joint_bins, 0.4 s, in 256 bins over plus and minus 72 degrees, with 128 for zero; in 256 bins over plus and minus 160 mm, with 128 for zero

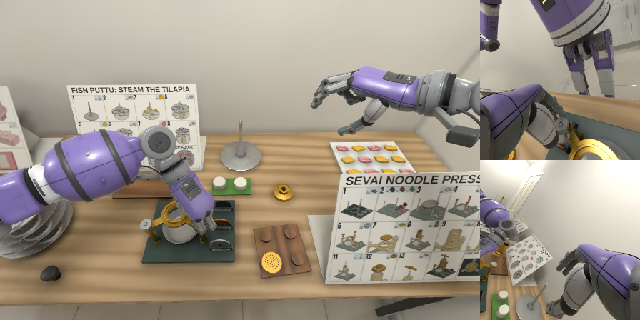R joints 33 59 -10 119 90 -52 -19, 450 -183 362, 32 38 -87, 56 66 50, 60, tips 15 10 124, 24 85 125, 7 85 125, -10 40 66. L joints 63 42 -72 97 99 -80 -84, 337 103 124, 0 0 -100, 66 75 0, 20, tips 16 -29 124, 23 -64 125, 5 -63 125, -10 -42 56. Torso joints 527. Base. Head 0 48. Camera 98 0 621, 67 0 -74, 0 -100 0

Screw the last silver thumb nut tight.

128 128 128 128 128 128 128 158 128 128 128 128 128 128 128 128 128 128 128 128 139 111 116 114 126 98 82 12 128 125 127 129 129 127 129 129 127 128 128 128 128 128 128 128 128 128
